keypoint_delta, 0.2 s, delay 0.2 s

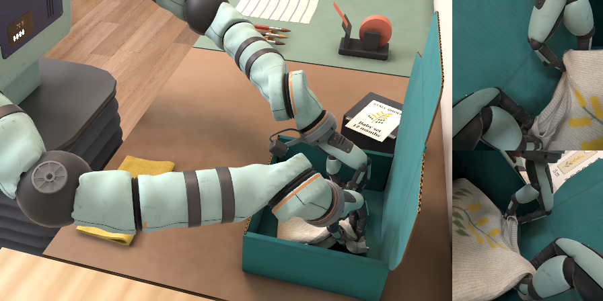R 190 601 525, 23 97 -7, 76 -14 63, 3, tips 17 31 105, 14 48 106, 4 46 105. L 214 608 632, 16 98 -7, -90 18 41, 4, tips 8 -23 105, 17 -38 104, 2 -41 107. Base. Camera 642, 0 63 78, 100 0 0

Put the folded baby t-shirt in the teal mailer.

R497503501501500502495501495t498523490i503484493m500493496 L495504502504499498496500502t507472490i498513494m503510494 B500500500
